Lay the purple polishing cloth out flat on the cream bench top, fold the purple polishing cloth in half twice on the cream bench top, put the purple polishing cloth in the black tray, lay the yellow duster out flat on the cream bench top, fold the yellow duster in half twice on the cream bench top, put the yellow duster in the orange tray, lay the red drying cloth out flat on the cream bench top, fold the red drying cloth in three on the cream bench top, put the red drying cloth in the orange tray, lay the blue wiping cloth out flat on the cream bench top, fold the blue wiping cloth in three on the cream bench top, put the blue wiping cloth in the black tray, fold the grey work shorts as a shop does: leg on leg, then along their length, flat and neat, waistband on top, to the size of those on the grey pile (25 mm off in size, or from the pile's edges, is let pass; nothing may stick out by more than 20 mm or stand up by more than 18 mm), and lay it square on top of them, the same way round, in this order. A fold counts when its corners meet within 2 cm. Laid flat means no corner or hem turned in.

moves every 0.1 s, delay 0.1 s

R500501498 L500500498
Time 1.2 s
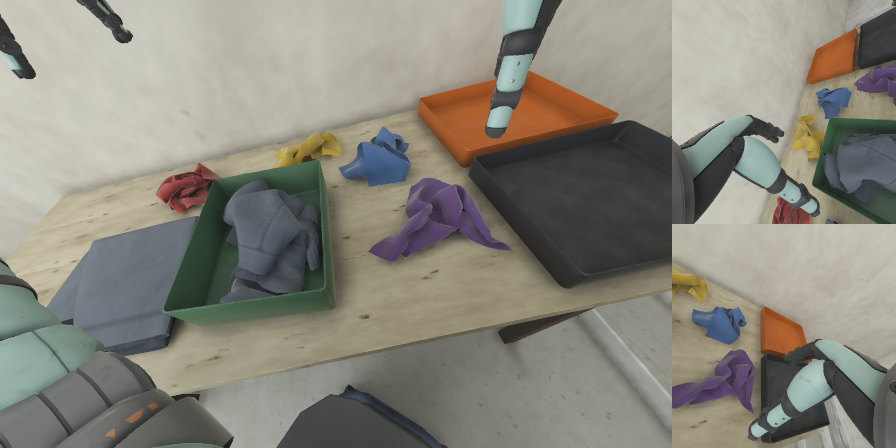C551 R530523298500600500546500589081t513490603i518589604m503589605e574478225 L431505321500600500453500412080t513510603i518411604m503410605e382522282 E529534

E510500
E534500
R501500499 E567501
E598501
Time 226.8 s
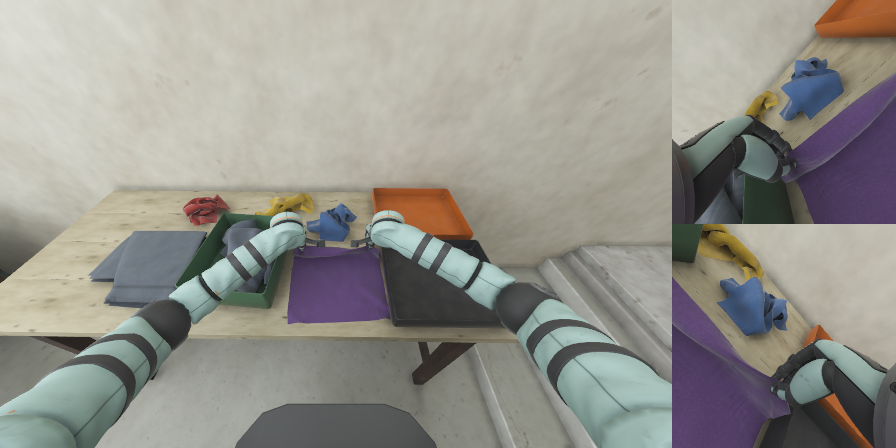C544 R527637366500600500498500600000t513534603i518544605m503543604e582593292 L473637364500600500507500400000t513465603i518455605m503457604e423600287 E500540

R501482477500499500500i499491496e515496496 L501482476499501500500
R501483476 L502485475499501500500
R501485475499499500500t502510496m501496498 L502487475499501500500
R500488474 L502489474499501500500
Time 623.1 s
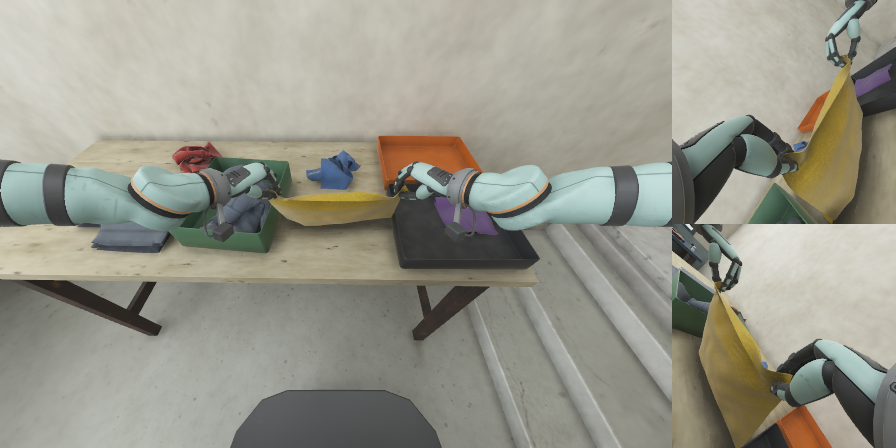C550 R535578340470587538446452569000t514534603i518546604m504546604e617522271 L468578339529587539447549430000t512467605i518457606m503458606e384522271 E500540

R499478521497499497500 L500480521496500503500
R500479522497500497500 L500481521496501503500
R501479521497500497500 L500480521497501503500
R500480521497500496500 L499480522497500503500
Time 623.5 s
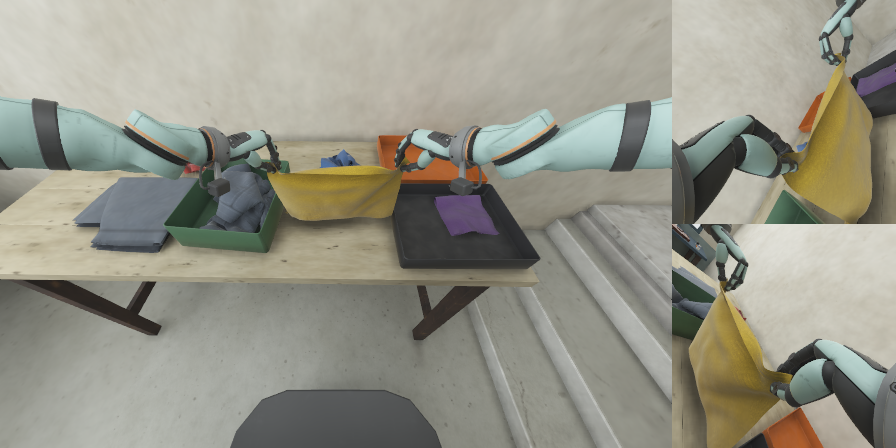C550 R535568349473591532443458570000t514534603i518546604m504546604e608508273 L468568348526591533444542429000t512467605i518457606m503459606e393509273 E500540

R500481521497499496500 L499480522497500504500
R500481522497499497500 L500480522497501504500
R499481522497500497500e464480507 L500479522497501503500e539478505
R499481521497500497500e471489508 L500480522497500503500e526491507
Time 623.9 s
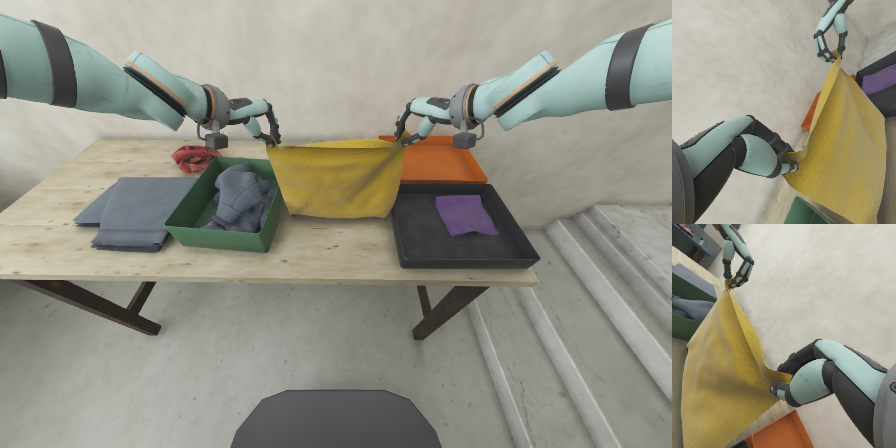C550 R535560359477593527440464571000t514534603i518546604m504546604e592495275 L467559359522593528441536428000t512467605i518456606m503459606e410494275 E500540

R499483520497500497500 L499484521497500503500
R499489520497500497500 L499490520498500503500
R499493520498500497500 L500493519498500502500
R499495520499500498500 L500494519498499502500
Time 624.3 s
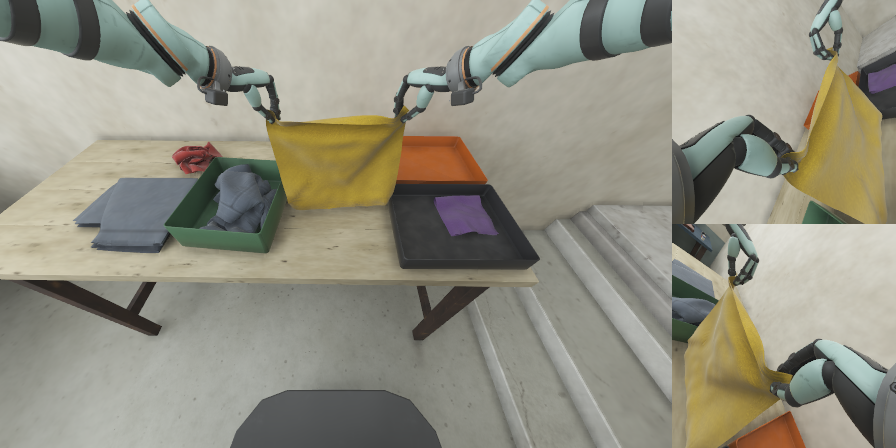C550 R534552369481596522438471573000t514534603i518546604m504546604e581492279 L467552368519596523439530427000t512467605i518456606m503459606e421492278 E500540

R499495519499500498500 L500493520499499502500
R500494520498500498500 L500493520499500502500
R501494521498500498500e489517517 L500494519498500502500e511516516
R500494520499501498500 L501494519498500502500
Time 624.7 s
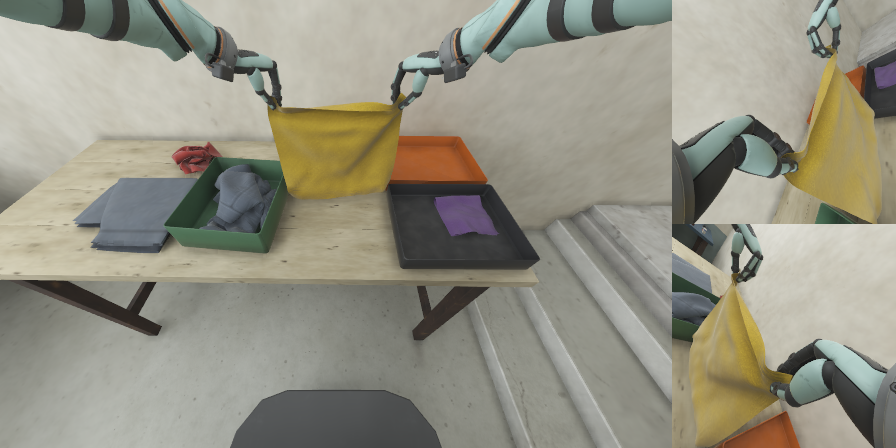C550 R534550378484597518437476573000t514534603i518546604m504546604e573496285 L467549378516597520438525425000t512467605i518456606m503459606e427496284 E500540

R500495518499501499500e489520516 L501495518499500501500e511520516
R500497514499500499500 L500496513499500501500
R500498509 L500497509
hold
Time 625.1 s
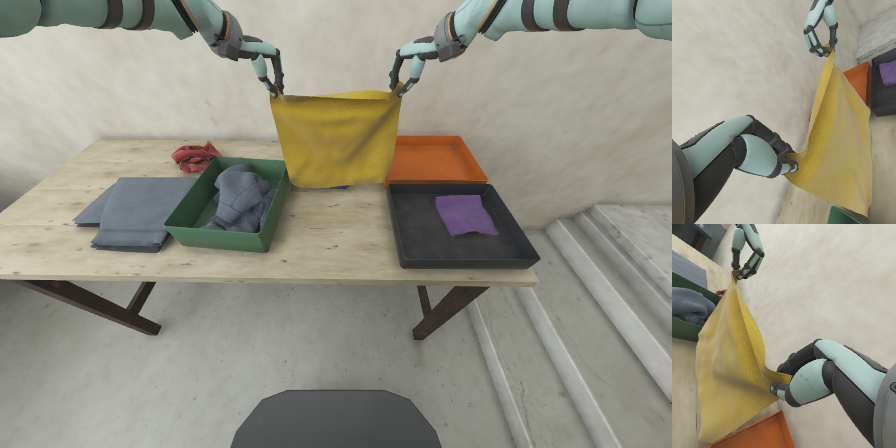C550 R534547386486598516436479574000t514534603i518546604m504546604e569504291 L467547385513598516438521425000t512467605i518456606m503459606e432503290 E500540

R500500498500500500500
hold
hold
hold
